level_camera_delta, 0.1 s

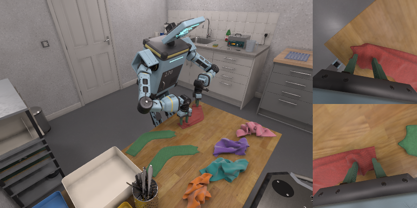R 183 871 1066, 1 100 0, -87 0 -50, 42. L 339 870 1329, 0 100 -1, -5 -1 -100, 42. Base. Camera 1651, -2 54 84, 100 4 0

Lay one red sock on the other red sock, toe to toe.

R499475501500500500500 L501476499500500500500 B500500500
